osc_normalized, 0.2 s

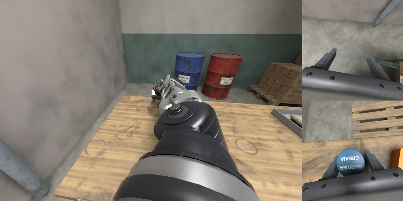R 268 -862 21, 19 -53 -83, -94 -34 0, 65. L 426 237 216, 48 0 -88, 0 -100 0, 85. Base. Head -72 32. Camera 68 -85 498, 27 -81 -52, -95 -32 0

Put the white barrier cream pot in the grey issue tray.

[0.000, 0.000, 0.000, 0.000, 0.000, 0.000, -0.13, 0.000, 0.000, 0.000, 0.000, 0.000, 0.000, -0.54, 0.000, 0.000, 0.000, 0.000, 0.000]
